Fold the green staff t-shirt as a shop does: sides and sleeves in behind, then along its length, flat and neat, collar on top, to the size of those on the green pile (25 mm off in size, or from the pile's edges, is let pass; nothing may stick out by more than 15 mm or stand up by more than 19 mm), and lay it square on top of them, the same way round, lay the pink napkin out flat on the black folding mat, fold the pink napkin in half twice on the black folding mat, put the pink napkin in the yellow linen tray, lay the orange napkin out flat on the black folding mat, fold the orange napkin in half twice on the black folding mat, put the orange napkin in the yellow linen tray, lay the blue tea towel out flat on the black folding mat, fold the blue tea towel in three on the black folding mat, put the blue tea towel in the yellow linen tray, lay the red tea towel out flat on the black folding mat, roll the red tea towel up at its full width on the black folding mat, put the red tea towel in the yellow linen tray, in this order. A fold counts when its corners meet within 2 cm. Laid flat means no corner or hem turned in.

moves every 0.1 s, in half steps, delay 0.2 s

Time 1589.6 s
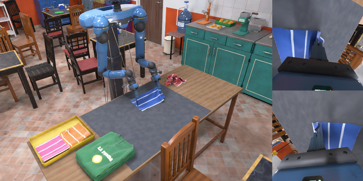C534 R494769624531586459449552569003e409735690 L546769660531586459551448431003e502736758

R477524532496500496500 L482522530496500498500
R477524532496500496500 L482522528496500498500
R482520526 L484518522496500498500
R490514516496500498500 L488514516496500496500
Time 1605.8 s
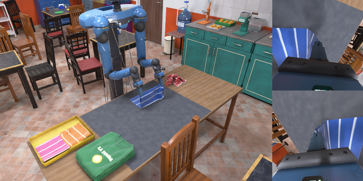C534 R502758618526591467445542572003e427736678 L552761659526590466555457428003e507736745

R478506526498500498500 L480504526496500498500
R480504526498500496500 L478506528498500498500
R480506526496500496500 L480506526496500498500
R480510526 L482510524496500498500
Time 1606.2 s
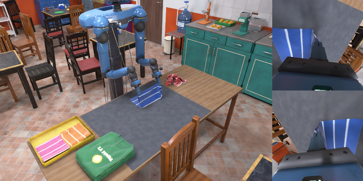C534 R498759624527589465446545571003e419736684 L547762665528589464554454429003e503736755

R480512524498500498500 L482512522498500498500
R482514522498500498500 L482514520498500498500
R482516522498500498500 L484516520
R484516522498500498500 L486518520498500498500
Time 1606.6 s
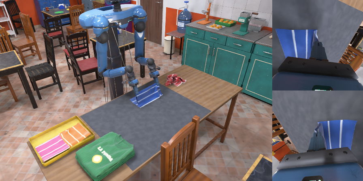C534 R493762629529588462447548570003e411735689 L543764670529588462553452430003e500735763

R484518520496500498500 L486518518496500498500
R482520520 L484520520
R482524522498498498500 L484522522498500498500
R482526524498498498500 L484524520498500498500
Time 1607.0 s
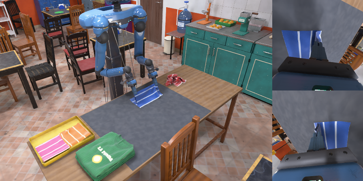C534 R489766634530587460447550569003e403733692 L540768674530586460553450431003e498734771

R482526522498500498500 L484524518498500498500
R486522516498500498500 L488518516496500498500
R492516512498500498500 L494512510
R496508506 L498506504
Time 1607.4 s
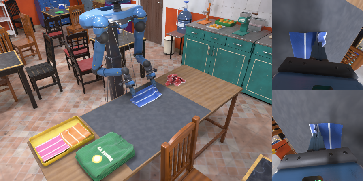C534 R486771639532586459448552568003e395731694 L536774678532585459552448432003e496732778

hold
hold
hold
hold
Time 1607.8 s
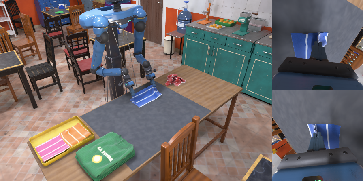C534 R485773640532585459448552567003e392730694 L536775679532585458552447433003e496731781

R500494500 L500494500
R502486498 L500488500
R506480494 L502480496502500500500
R508476492502500502500 L504474494
R508472490 L504474494
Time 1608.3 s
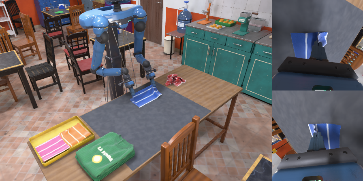C534 R485771640532585459448552567003e392730694 L536774679532585458552447433003e496731781

R506472490 L504476494500500502500
R506474492 L504478494502500502500
R506476494500500502500 L504478496
R506478494 L502478496
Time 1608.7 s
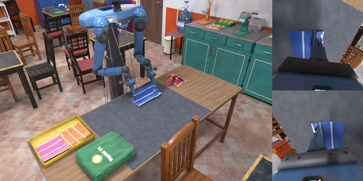C534 R487766638532586460447551568003e396732694 L536768678531585459552448432003e497732778

R508480494502500500500 L502482496
R506484496 L502486496502500502500
R502488496 L502490498
R500492498500500502500 L502494498
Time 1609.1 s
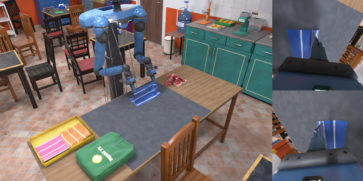C534 R488761636531586460447550568003e400733692 L537764677531586459552449432003e497733775

hold
hold
hold
hold
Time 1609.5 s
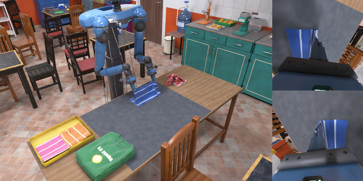C534 R488759636530587461447550568003e402733692 L537762677530587460552450431003e497733774

hold
R496504506 L496504504
R492510512 L492508510500498500500
R486514518 L488510516
R482518522500498500500 L484514522500498500500
R482520524 L482518524
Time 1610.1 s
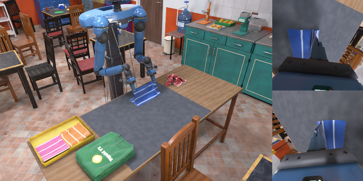C534 R487761638530587461447550569003e400733692 L536764678531587461553450432003e497733775

R482522524500498498500 L484520522
R484522522 L486522518
R484524520 L488522516
R484526518 L490522514
